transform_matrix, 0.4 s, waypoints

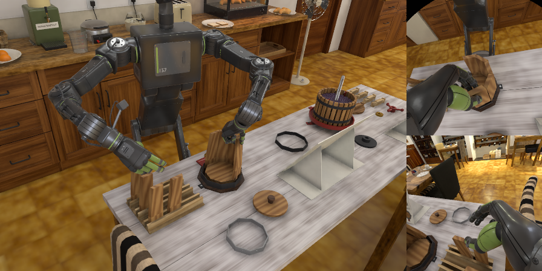R 589 -229 1051, -20 68 -71, 97 26 -3, 34, tips 15 23 124, 23 71 126, 6 71 125, -10 40 66, -21 39 60. L 477 139 965, -2 39 -92, 85 49 19, 8, tips 16 -36 125, 22 -59 122, 5 -59 120, -10 -40 66, -21 -39 60. Base. Camera 1362 -444 1679, -75 36 -55, 41 91 4
right matrix: -0.165 0.965 -0.202 0.589 0.688 0.259 0.678 -0.229 0.707 -0.028 -0.707 1.051; gripper: 0.034; thumb: 0.015 0.023 0.124; index: 0.023 0.071 0.126; middle: 0.006 0.071 0.125; ring: -0.010 0.040 0.066; little: -0.021 0.039 0.060
left matrix: -0.531 0.847 -0.019 0.477 0.776 0.494 0.392 0.139 0.342 0.193 -0.920 0.965; gripper: 0.008; thumb: 0.016 -0.036 0.125; index: 0.022 -0.059 0.122; middle: 0.005 -0.059 0.120; ring: -0.010 -0.040 0.066; little: -0.021 -0.039 0.060
base: 0.000 0.000 0.000

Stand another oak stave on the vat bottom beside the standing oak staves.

right matrix: -0.164 0.965 -0.202 0.589 0.688 0.259 0.678 -0.229 0.707 -0.028 -0.706 1.051; index: 0.024 0.070 0.126; ring: -0.010 0.040 0.067; little: -0.021 0.039 0.059
left matrix: -0.518 0.855 0.010 0.475 0.781 0.468 0.414 0.139 0.349 0.222 -0.910 0.954; gripper: 0.000; thumb: 0.016 -0.050 0.121; index: 0.022 -0.053 0.120; middle: 0.005 -0.053 0.118; ring: -0.010 -0.040 0.067
